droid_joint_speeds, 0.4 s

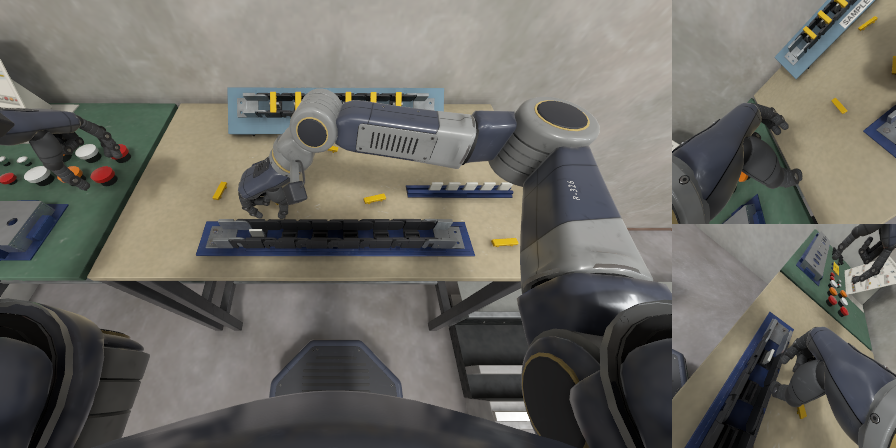R joints 8 89 -89 87 97 -56 -13, 397 140 933, -2 -1 -100, 1 100 -1, 17, tips 15 24 124, 15 70 125, 6 42 72, -10 40 63, -21 39 57. L joints 90 81 -61 97 88 -83 -6, 433 437 1032, 0 0 -100, -98 17 0, 64, tips 15 -7 125, 24 -86 126, 6 -86 126, -10 -40 66, -21 -40 59. Torso joints 523. Base. Head 0 58. Camera 102 3 1369, 53 0 -85, 0 -100 0

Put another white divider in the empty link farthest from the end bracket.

[0.72, -0.09, 0.10, 0.19, 0.24, -0.22, -0.60, 0.81, 0.000, 0.000, 0.000, 0.000, 0.000, 0.000, 0.000, 0.002, 0.003, 0.000, 0.000, 0.006, -0.001, 0.000, 0.003, 0.00, 0.00, 0.00, -0.01, 0.00, 0.00, -0.01, 0.33, 0.000, 0.000, 0.000, 0.000, 0.000, 0.000, 0.000, 0.000, 0.000, 0.000, 0.000, 0.000, 0.000, 0.000, 0.000, 0.000, 0.000, 0.000, 0.000, 0.00, 0.00]
